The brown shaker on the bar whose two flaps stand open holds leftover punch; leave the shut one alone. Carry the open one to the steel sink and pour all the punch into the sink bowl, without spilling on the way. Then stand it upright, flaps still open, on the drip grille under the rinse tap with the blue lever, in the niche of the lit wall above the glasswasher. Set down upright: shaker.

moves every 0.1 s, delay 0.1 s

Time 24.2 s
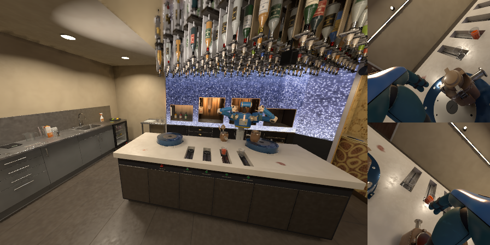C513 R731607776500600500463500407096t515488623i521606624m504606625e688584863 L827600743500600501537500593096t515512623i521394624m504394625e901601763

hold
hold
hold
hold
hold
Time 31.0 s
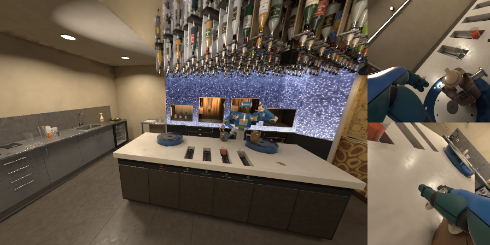C513 R697697739498600503400499497049t569587586i534645594m506657598e709627819 L826600743500600500537500593096t515512623i521394624m504394625e902601763

Rt498504497i498500500m499500500
Rt493511492i497499502m499499502
Rt491513491i497499502m499497503
Rt491511492i497498503m499497504
Rt491508495i497498502
Rt494505497i498499502
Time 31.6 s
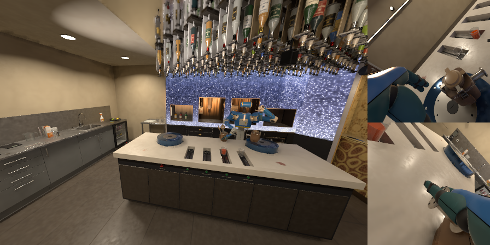C513 R697697739498600504400498497037t566598577i527644596m505654602e709627818 L827600743500600500537500593096t515512623i521394624m504394625e902601763

Rt496504497i500496504m500499501
Rt498501499i500481514m500490508
Rt500499501i499457517m500465517
Rt498498504i499451506m500444512
Rt500498503i499461495m500449501
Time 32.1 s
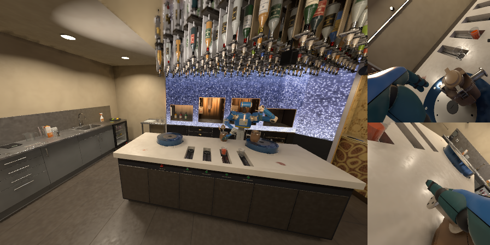C513 R696697739498600504400498497000t565598576i524604612m505618619e709627819 L826600743500600500537500593096t515512623i521394624m504394625e902601763

Rt500498503i499478493m500468495
R501499502t500498502i499488497
Rt500499501i499491498m500493497
Rt498499502
Ri500496499
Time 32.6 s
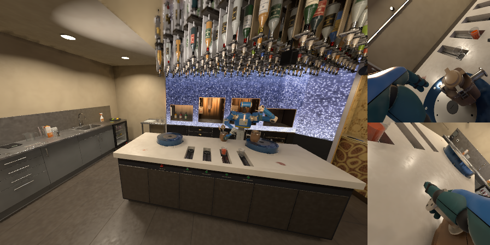C513 R697696739499600504400499497000t565595579i523579604m505584612e709627819 L826600743500600500537500593096t515512623i521394624m504394625e902601763

Rt499500500i500500501m500485491
Ri500502501
R499500501500501502500m500487491
R496501501501502507500i500498498m500492493
R494501501502503510500i500493495m500497498
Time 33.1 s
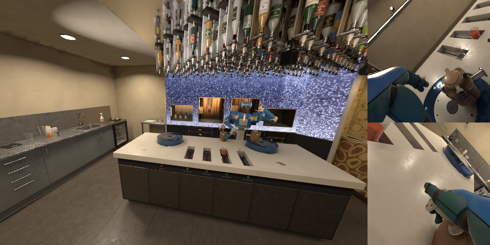C513 R696697739495600504400495498000t564595580i523580604m505568601e710627818 L826600743500600500537500593096t515512623i521394624m504394625e902601763

R494500501503503512500t498501500i500493495m500496497e515502487
R493500501503503512500t499501500i500493496m500496496e516501486
R493500501502503512500t500501500i500494497m500496496
R493500501502503511500t501500500m500497497
R493499502502503511500i500496497m500497497
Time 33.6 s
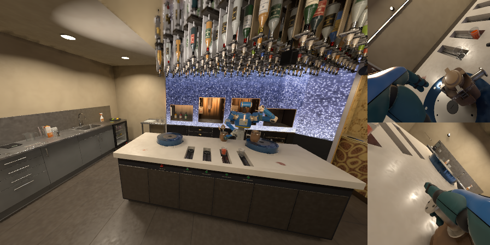C513 R692697739475597509403475503000t565596580i523569598m505562597e717628813 L827600743500600500537500593096t515512623i521394624m504394625e902601763

R493499502503503511500i500495497m500497496
R494499502503503512500i500495496m500497496
R494497502503503512500i500495496m500497496
R494497502503503512500i500495496m500497495
R495497502503502510500i500495495m500497495
